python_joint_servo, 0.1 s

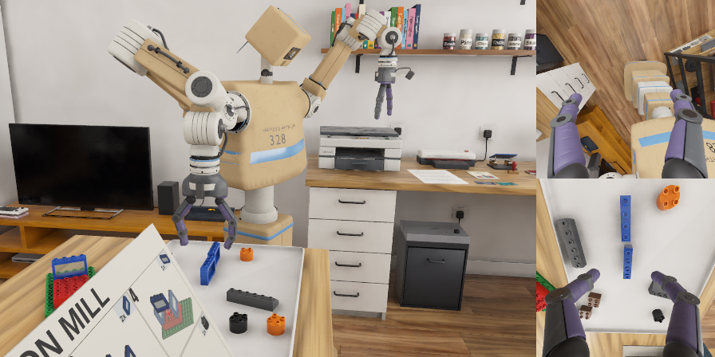R joints 18 126 -35 122 -58 21 90, 199 -547 91, 0 0 -100, 93 37 -1, 76, tips 0 -46 146, 0 46 147. L joints 156 20 -120 97 -84 57 -117, 343 222 306, 0 0 -100, 0 -100 0, 126, tips 0 75 146, 0 -74 147. Torso joints 430. Base. Camera 731 -1224 437, -48 84 -24, 87 50 1
right.servo_j([0.318, 2.200, -0.614, 2.135, -1.018, 0.364, 1.574])
right.gripper.move(0.076)
right.move_thumb(0.000, -0.046, 0.146)
right.move_index(0.000, 0.046, 0.147)
left.servo_j([2.718, 0.350, -2.100, 1.685, -1.462, 0.994, -2.041])
left.gripper.move(0.126)
left.move_thumb(0.000, 0.075, 0.146)
left.move_index(0.000, -0.074, 0.147)
torso.move(0.430)
base.move(0.000, 0.000, 0.000)

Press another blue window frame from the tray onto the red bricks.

right.servo_j([0.312, 2.177, -0.621, 2.139, -1.008, 0.336, 1.581])
right.move_thumb(0.000, -0.047, 0.146)
